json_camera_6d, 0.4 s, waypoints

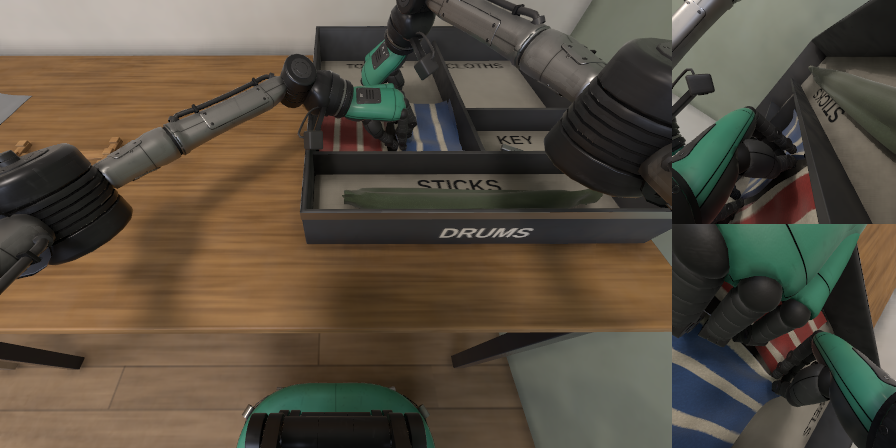R 122 -279 603, 44 13 89, -89 19 41, 0, tips 15 36 125, 22 51 126, 5 51 126, -13 47 122, -28 49 109. L 123 -160 524, 48 33 81, -88 19 44, 0, tips 15 -37 126, 24 -51 126, 4 -51 126, -12 -48 122, -28 -49 109. Base. Head 0 43. Camera 390, 0 -55 -83
{"right": {"position": [0.122, -0.279, 0.603], "rotation": [0.118, 0.973, -0.197, -0.891, 0.192, 0.412], "gripper": 0.000, "thumb": [0.015, 0.036, 0.125], "index": [0.022, 0.051, 0.126], "middle": [0.005, 0.051, 0.126], "ring": [-0.013, 0.047, 0.122], "little": [-0.028, 0.049, 0.109]}, "left": {"position": [0.123, -0.160, 0.524], "rotation": [0.007, 0.922, -0.386, -0.875, 0.192, 0.444], "gripper": 0.000, "thumb": [0.015, -0.037, 0.126], "index": [0.024, -0.051, 0.126], "middle": [0.004, -0.051, 0.126], "ring": [-0.012, -0.048, 0.122], "little": [-0.028, -0.049, 0.109]}, "base": [0.000, 0.000, 0.000], "head": [-0.001, 0.749]}

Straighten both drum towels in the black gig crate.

{"right": {"position": [0.111, -0.279, 0.601], "rotation": [0.119, 0.973, -0.196, -0.891, 0.192, 0.412], "gripper": 0.000, "thumb": [0.017, 0.061, 0.115], "index": [0.020, 0.040, 0.121], "middle": [0.005, 0.043, 0.122], "ring": [-0.013, 0.047, 0.122], "little": [-0.028, 0.049, 0.109]}, "left": {"position": [0.112, -0.161, 0.522], "rotation": [0.007, 0.923, -0.386, -0.875, 0.192, 0.444], "gripper": 0.000, "thumb": [0.017, -0.066, 0.114], "index": [0.020, -0.037, 0.120], "middle": [0.005, -0.044, 0.122], "ring": [-0.013, -0.047, 0.121], "little": [-0.028, -0.049, 0.109]}, "base": [0.000, 0.000, 0.000], "head": [-0.001, 0.749]}
